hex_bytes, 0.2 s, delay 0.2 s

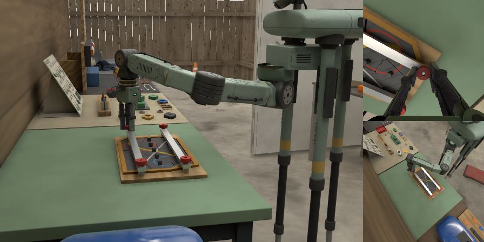R -195 368 1521, 0 100 -1, -66 0 75, 28. Base. Camera 428, 0 22 97, 100 0 0

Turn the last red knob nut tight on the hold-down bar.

800800800800800800728800800800
